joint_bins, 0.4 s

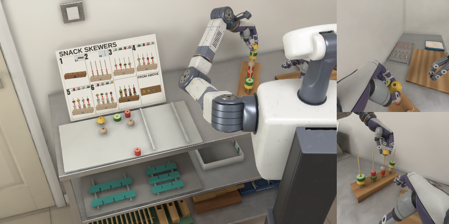R joints 74 56 -85 115 -117 36 -124, 536 -93 153, -3 48 -88, 94 32 14, 96, tips 15 -12 123, 21 106 124, 4 106 125, -13 107 122, -28 104 102. L joints 63 18 -36 66 74 -78 5, 671 52 208, -28 -42 -86, -83 56 -1, 13, tips 14 -26 125, 15 -65 126, 6 -44 66, -10 -42 59, -21 -41 54. Torso joints 729. Base. Camera -840 372 1261, 72 3 -69, 2 -100 -1

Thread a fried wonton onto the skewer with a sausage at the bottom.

128 128 128 128 128 128 128 255 128 128 128 128 128 128 128 128 128 128 128 128 128 128 128 125 128 128 128 127 130 127 0 128 128 128 128 128 128 128 128 128 128 128 128 128 128 128 128 128 128 128
